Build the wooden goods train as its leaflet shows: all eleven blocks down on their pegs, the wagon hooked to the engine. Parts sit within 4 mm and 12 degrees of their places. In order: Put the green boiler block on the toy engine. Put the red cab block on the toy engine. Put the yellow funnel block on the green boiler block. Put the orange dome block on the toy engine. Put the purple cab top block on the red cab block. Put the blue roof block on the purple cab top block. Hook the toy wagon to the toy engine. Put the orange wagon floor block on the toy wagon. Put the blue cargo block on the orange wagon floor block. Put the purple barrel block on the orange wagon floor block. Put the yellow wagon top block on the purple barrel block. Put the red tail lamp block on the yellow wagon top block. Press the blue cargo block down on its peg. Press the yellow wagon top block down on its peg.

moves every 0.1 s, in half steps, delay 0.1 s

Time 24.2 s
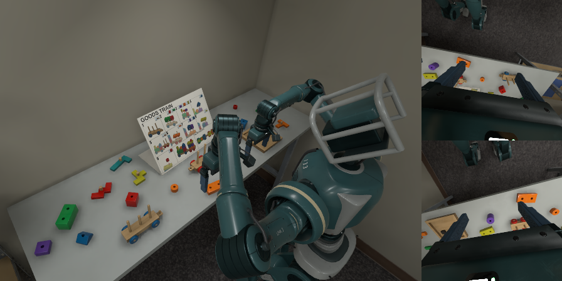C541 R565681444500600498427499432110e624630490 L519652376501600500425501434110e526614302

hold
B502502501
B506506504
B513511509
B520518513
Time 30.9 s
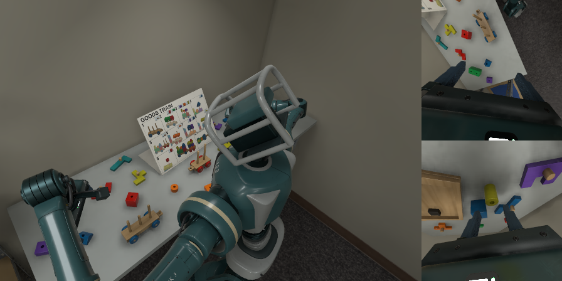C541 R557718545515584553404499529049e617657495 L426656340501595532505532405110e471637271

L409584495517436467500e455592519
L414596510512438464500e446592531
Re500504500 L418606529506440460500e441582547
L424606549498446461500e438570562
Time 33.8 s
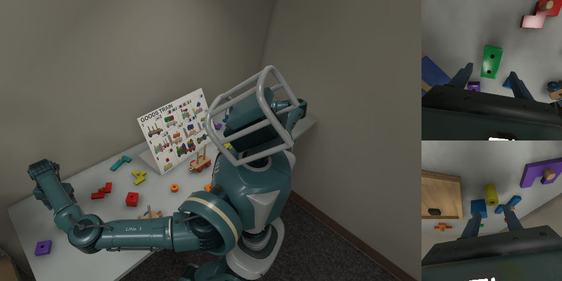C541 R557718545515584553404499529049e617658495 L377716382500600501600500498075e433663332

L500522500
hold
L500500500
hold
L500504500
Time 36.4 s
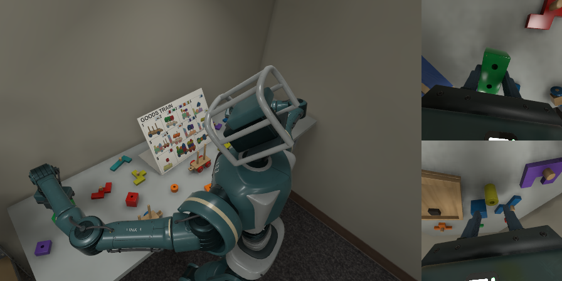C541 R557718545515584553404499529049e617658495 L376720382500600501600500501044e433665332

hold
hold
L513486495500506500500
L530472492500514500500
L558462488500522500500
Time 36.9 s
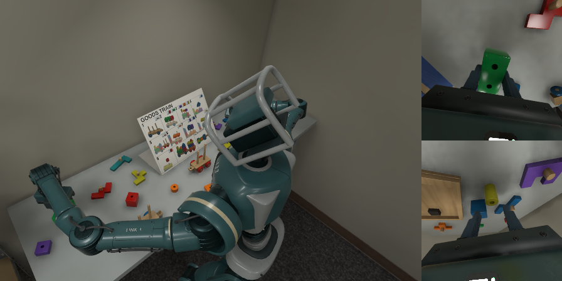C541 R557718545515584553404499529049e617658495 L377719381500600501600500500044e433665331

L581460487500528500500
L597460486500532500500
L605462486500534498500
L607466486498536498500
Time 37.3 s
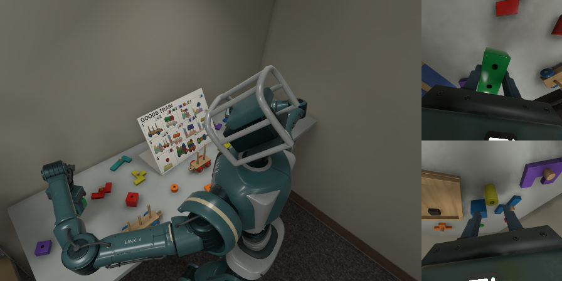C541 R557718545515584553404499529049e617658495 L392711379498600501598502481044e435663317

L607468486498536498500
L605468488500536498500
L607468488500534498500
L607470486500534498500
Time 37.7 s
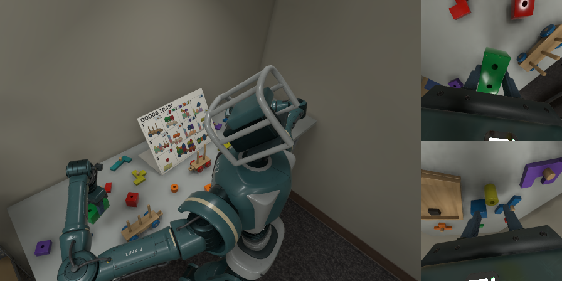C541 R557718545515584553404499529049e617658495 L414704376499600501590502457044e438662306

L608472484498536498500
L601476487498534498500
L590484491500530498500
L569498494500524498500
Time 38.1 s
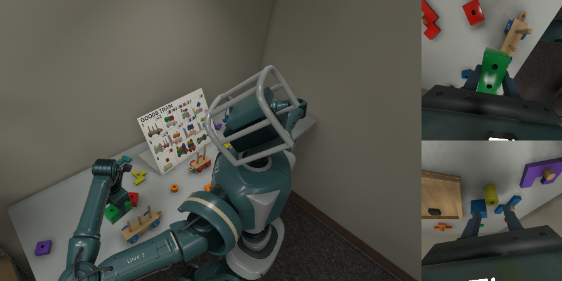C541 R557718545515584553404499529049e617658495 L435699374499600501577501436044e441660300

L544508495500516498500
L521508496500508498500
L506504499500504500500
hold
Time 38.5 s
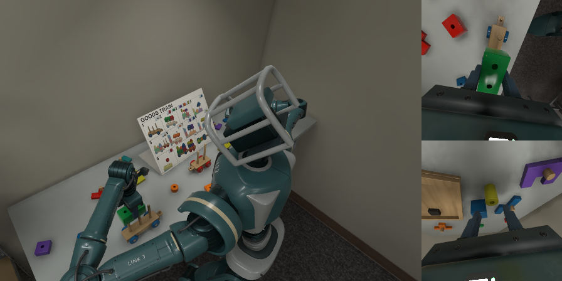C541 R557718545515584553404499529049e617658495 L446699372500600501568501427044e442660299

hold
L498506498
L498512498
L500518498
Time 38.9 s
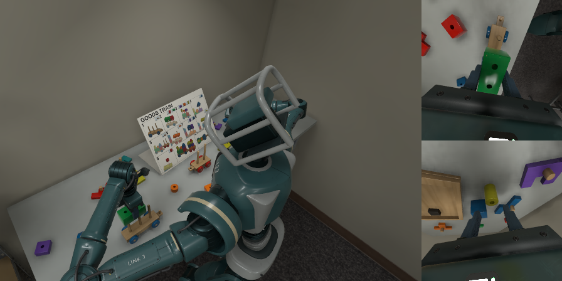C541 R557718545515584553404499529049e617658495 L445700372500600501568501426044e442660299

L500518498
L500518498
L502516498e502500498
L500510500e501496496
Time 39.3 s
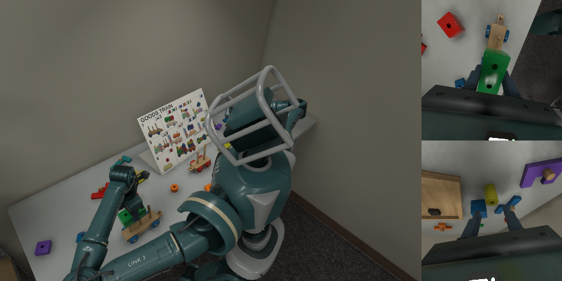C541 R557718545515584553404499529049e617658495 L446704372500600501568501426044e442662298

hold
L500500500
hold
L500502500
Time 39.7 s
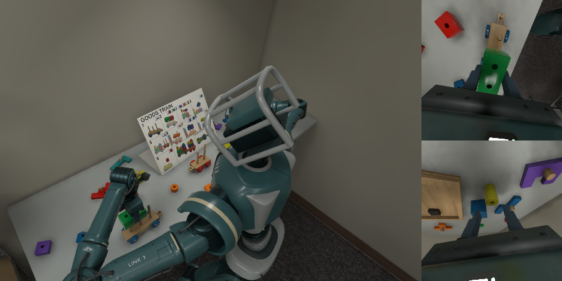C541 R557718545515584553404499529049e618658495 L446705372500600501568501426044e442661297

L500518500
L500536498
L498556498
L498564498
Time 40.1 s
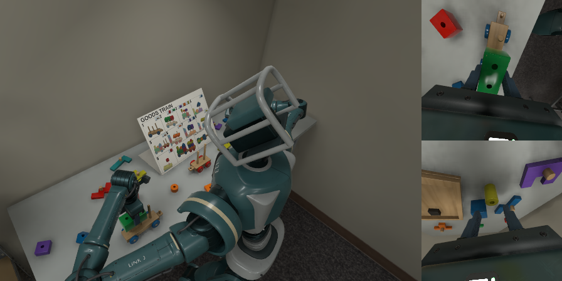C541 R557718545515584553404499529049e618658495 L446710372500600501568501426044e443662297

L498556498
L500538498500498500514
L500518500
L500506500500500500500
